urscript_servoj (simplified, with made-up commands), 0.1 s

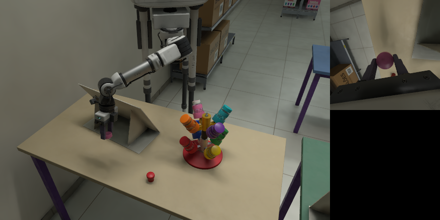R joints -6 112 111 85 73 62 -138, 760 -348 189, 17 -14 -98, -88 43 -21, 45. Torso joints 679. Base. Camera 1608 -149 926, -80 6 -59, 9 100 -2
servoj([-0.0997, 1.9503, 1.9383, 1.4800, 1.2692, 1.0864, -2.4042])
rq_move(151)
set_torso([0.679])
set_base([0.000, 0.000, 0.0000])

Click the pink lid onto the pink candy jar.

servoj([-0.2640, 1.9324, 1.7762, 1.5829, 1.3802, 1.2177, -2.2769])
rq_move(174)
